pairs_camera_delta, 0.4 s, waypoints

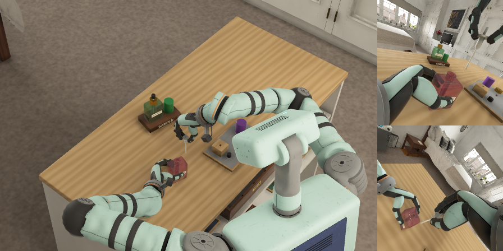R -9 36 1822, -5 65 75, -86 -41 29, 15, tips 13 26 104, 18 52 105, 3 53 105. L -39 136 1907, 74 -9 66, 56 63 -54, 35, tips 13 -15 104, 18 -62 105, 3 -63 105. Base. Camera 1544, 4 -67 -74

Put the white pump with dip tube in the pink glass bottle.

R: position x=-24 y=+17 z=-8 rotation rx=+0.1 ry=-4.0 rz=-3.4 grip=-15 thumb thumb_x=+0 thumb_y=+3 thumb_z=-1 index index_x=+0 index_y=-2 index_z=+0 middle middle_x=+0 middle_y=-2 middle_z=+0 | L: position x=+0 y=+1 z=+1 rotation rx=-0.1 ry=+0.0 rz=-0.1 grip=-15 thumb thumb_x=+0 thumb_y=-23 thumb_z=-6 index index_x=-1 index_y=+15 index_z=-4 middle middle_x=+0 middle_y=+9 middle_z=-3 | base forward=+0 left=+0 turn_left=+0.0
